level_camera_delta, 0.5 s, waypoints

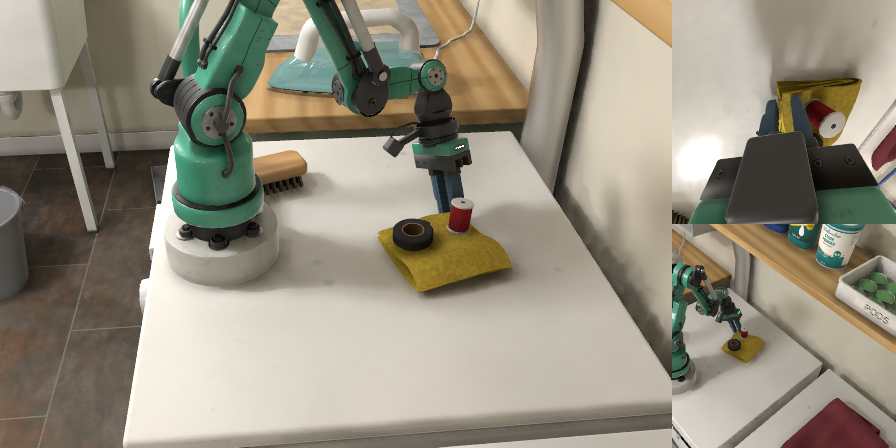R 161 549 829, 22 92 -32, 52 -39 -76, 15. Camera 1428, 1 57 82, 100 -1 0

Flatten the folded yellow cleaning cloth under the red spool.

R486454521500500500499
